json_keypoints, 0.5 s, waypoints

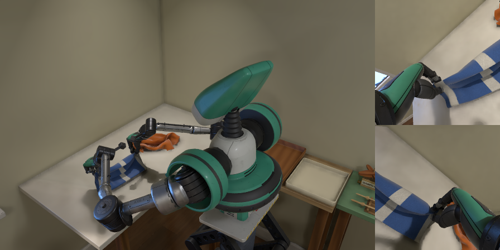R 626 -76 88, 5 1 -100, 100 1 5, 3, tips 16 32 125, 25 48 125, 5 51 125, -10 43 56, -22 42 50. L 625 156 92, 5 0 -100, -100 7 -5, 3, tips 15 -37 126, 23 -55 126, 7 -55 126, -10 -43 56, -22 -41 51. Base. Camera -424 848 1072, 52 -68 -51, -79 -61 0
{"right": {"points": [620.3, -76.6, 207.4, 615.0, -76.0, 87.0, 637.9, -75.9, 88.1], "thumb": [16.0, 31.6, 124.8], "index": [25.2, 48.4, 125.2], "middle": [5.0, 50.7, 124.7], "ring": [-10.1, 43.1, 55.9], "little": [-21.8, 41.9, 50.4]}, "left": {"points": [618.8, 156.7, 211.8, 613.9, 157.2, 91.4, 636.9, 155.6, 92.7], "thumb": [15.1, -36.9, 125.7], "index": [23.4, -54.6, 126.4], "middle": [6.8, -55.4, 125.6], "ring": [-10.1, -43.4, 55.6], "little": [-21.8, -41.4, 50.8]}, "base": [0.0, 0.0, 0.000]}

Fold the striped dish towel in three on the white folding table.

{"right": {"points": [642.9, -75.5, 222.0, 639.4, -75.0, 101.7, 659.3, -74.8, 102.7], "thumb": [17.1, 52.6, 117.8], "index": [21.1, 39.5, 121.8], "middle": [5.0, 42.9, 120.6], "ring": [-10.7, 42.5, 55.7], "little": [-21.5, 41.9, 50.4]}, "left": {"points": [640.6, 156.2, 228.1, 637.2, 156.6, 107.7, 657.1, 155.2, 108.8], "thumb": [17.2, -60.4, 116.8], "index": [21.1, -43.2, 122.1], "middle": [5.7, -45.7, 120.9], "ring": [-10.2, -43.6, 55.4], "little": [-21.4, -41.3, 50.8]}, "base": [0.1, 0.0, 0.000]}
